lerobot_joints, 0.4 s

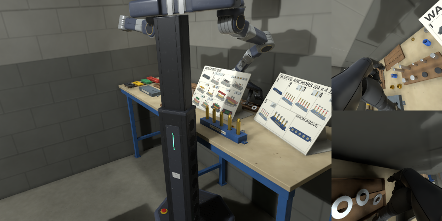R joints 19 64 -125 56 63 -87 120, 438 -269 43, -40 -13 -90, 31 -95 0, 65, tips 15 -9 124, 16 99 126, 7 44 74, -10 40 66, -22 39 59. L joints 71 96 -107 126 40 -65 55, 432 290 309, 6 35 -93, -99 17 0, 72, tips 15 12 123, 15 -105 124, 6 -44 75, -10 -40 66, -21 -39 59. Torso joints 798. Base. Camera -1090 -570 595, 78 51 -35, 52 -85 -8
{"right_j1.pos": 19.3, "right_j2.pos": 63.9, "right_j3.pos": -124.8, "right_j4.pos": 56.1, "right_j5.pos": 62.7, "right_j6.pos": -87.4, "right_j7.pos": 119.5, "right_grip.pos": 68, "right_thumb_x.pos": 15.2, "right_thumb_y.pos": -8.5, "right_thumb_z.pos": 123.8, "right_index_x.pos": 15.5, "right_index_y.pos": 99.3, "right_index_z.pos": 125.8, "right_middle_x.pos": 6.6, "right_middle_y.pos": 43.7, "right_middle_z.pos": 74.1, "right_ring_x.pos": -9.8, "right_ring_y.pos": 40.4, "right_ring_z.pos": 65.6, "right_little_x.pos": -21.6, "right_little_y.pos": 38.9, "right_little_z.pos": 59.5, "left_j1.pos": 70.7, "left_j2.pos": 95.9, "left_j3.pos": -106.9, "left_j4.pos": 126.2, "left_j5.pos": 40.5, "left_j6.pos": -64.8, "left_j7.pos": 55.1, "left_grip.pos": 75, "left_thumb_x.pos": 15.0, "left_thumb_y.pos": 12.1, "left_thumb_z.pos": 123.0, "left_index_x.pos": 15.2, "left_index_y.pos": -105.2, "left_index_z.pos": 123.7, "left_middle_x.pos": 5.7, "left_middle_y.pos": -43.7, "left_middle_z.pos": 74.7, "left_ring_x.pos": -9.7, "left_ring_y.pos": -40.4, "left_ring_z.pos": 66.2, "left_little_x.pos": -21.4, "left_little_y.pos": -38.9, "left_little_z.pos": 59.4, "t1.pos": 798.2, "forward.pos": 0.0, "left.pos": 0.0, "turn_left.pos": 0.0}

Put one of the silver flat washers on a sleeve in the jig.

{"right_j1.pos": 19.9, "right_j2.pos": 64.7, "right_j3.pos": -124.6, "right_j4.pos": 57.7, "right_j5.pos": 62.7, "right_j6.pos": -88.3, "right_j7.pos": 119.8, "right_grip.pos": 64, "right_thumb_x.pos": 15.3, "right_thumb_y.pos": -6.4, "right_thumb_z.pos": 124.8, "right_index_x.pos": 15.2, "right_index_y.pos": 99.8, "right_index_z.pos": 125.7, "right_middle_x.pos": 6.6, "right_middle_y.pos": 43.8, "right_middle_z.pos": 74.1, "right_ring_x.pos": -9.8, "right_ring_y.pos": 39.8, "right_ring_z.pos": 65.1, "right_little_x.pos": -21.4, "right_little_y.pos": 38.9, "right_little_z.pos": 59.6, "left_j1.pos": 70.7, "left_j2.pos": 95.9, "left_j3.pos": -106.9, "left_j4.pos": 126.2, "left_j5.pos": 40.5, "left_j6.pos": -64.8, "left_j7.pos": 55.1, "left_grip.pos": 75, "left_thumb_x.pos": 15.0, "left_thumb_y.pos": 12.3, "left_thumb_z.pos": 123.2, "left_index_x.pos": 15.1, "left_index_y.pos": -105.3, "left_index_z.pos": 123.7, "left_middle_x.pos": 5.7, "left_middle_y.pos": -43.8, "left_middle_z.pos": 74.7, "left_ring_x.pos": -9.7, "left_ring_y.pos": -40.5, "left_ring_z.pos": 65.7, "left_little_x.pos": -21.3, "left_little_y.pos": -38.8, "left_little_z.pos": 59.4, "t1.pos": 798.2, "forward.pos": -0.1, "left.pos": 0.0, "turn_left.pos": 0.0}
